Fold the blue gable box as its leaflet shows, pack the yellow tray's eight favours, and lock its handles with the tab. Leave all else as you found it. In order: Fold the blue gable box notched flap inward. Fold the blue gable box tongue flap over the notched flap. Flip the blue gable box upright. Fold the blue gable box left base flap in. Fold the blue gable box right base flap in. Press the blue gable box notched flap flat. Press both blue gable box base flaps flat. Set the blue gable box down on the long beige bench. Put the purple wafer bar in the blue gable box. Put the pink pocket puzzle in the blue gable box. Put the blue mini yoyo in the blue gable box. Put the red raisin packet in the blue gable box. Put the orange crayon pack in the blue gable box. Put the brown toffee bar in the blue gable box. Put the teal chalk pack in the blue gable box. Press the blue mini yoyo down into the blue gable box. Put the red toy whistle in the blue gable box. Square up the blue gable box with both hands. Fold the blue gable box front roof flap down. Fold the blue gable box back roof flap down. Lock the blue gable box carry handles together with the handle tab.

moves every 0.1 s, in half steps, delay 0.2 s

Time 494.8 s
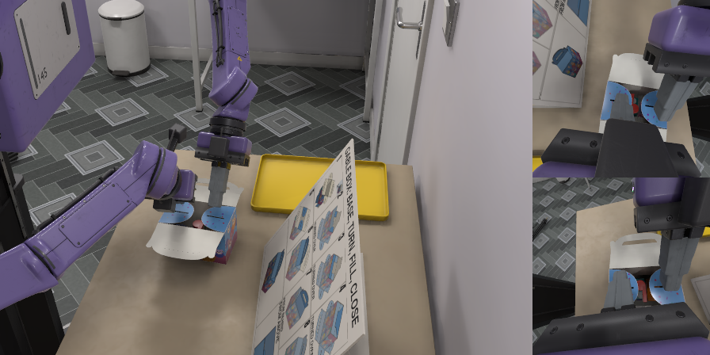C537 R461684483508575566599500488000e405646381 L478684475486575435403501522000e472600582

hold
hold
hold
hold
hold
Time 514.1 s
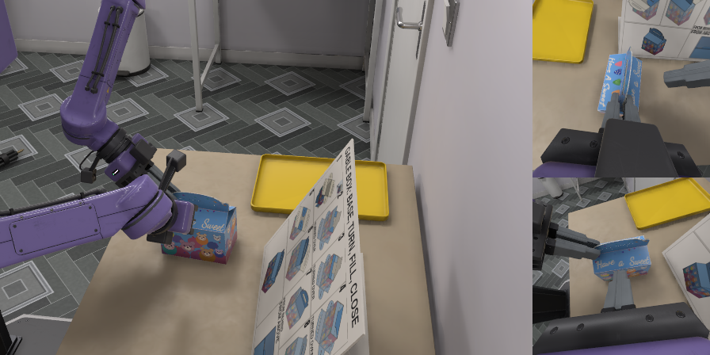C537 R465679460516570569598500478000e386624380 L459684481570570485478501402011e436585545

L498500501500500500496
hold
hold
L500500500
L500500500500500500495
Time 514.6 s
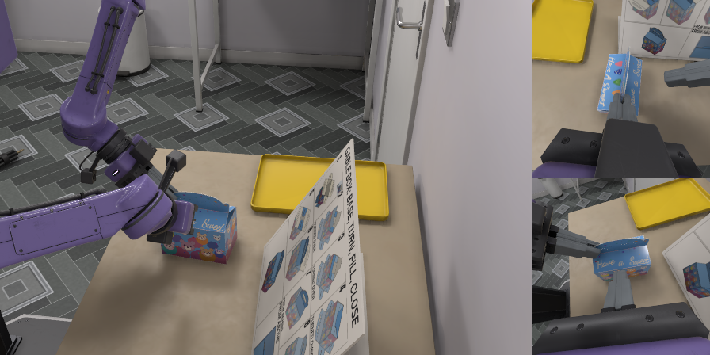C537 R465679460516570569598500478000e386624380 L459684481570570485478501402005e436585545

hold
hold
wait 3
R499502510494500502500
R501502521488500503500
R500504531477500505500
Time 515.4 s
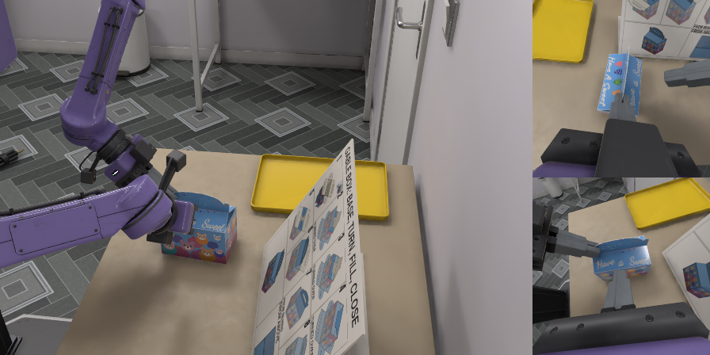C537 R465679461516571568598500478000e386624380 L459684481570570485478501402001e436585545

R502506534469500508500
R503508538463500509500
R505508537460500508500e559484541
R504508536464500506500
R505510535470500505500
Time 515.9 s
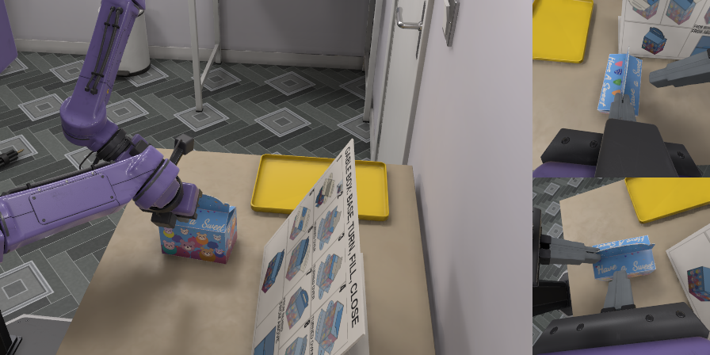C537 R465680467512584554598500478000e396621385 L459684481570570485478501402001e436585545

R505508530
R503508524
hold
hold
R501500502
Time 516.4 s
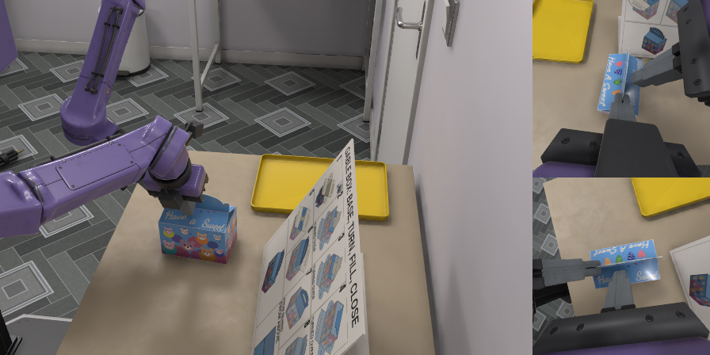C537 R466682473510590542598500478000e402620391 L459684481570570485478501402001e436585545

hold
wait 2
R500500504
R500502507
R502502511
R502502511
